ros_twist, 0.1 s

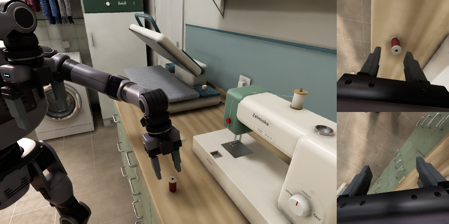R 342 6 282, 0 0 -100, 0 100 0, 94. L 601 140 83, 19 -5 -98, 69 72 10, 50. Camera 794 -275 511, -37 81 -46, 91 41 -1

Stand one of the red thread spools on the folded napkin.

right_twist: {linear: {x: 0.000, y: 0.001, z: 0.000}, angular: {x: 0.00, y: 0.00, z: 0.00}}
right_gripper: {position: 0.094}
left_twist: {linear: {x: 0.007, y: 0.013, z: -0.018}, angular: {x: -0.07, y: 0.04, z: 0.00}}
left_gripper: {position: 0.050}
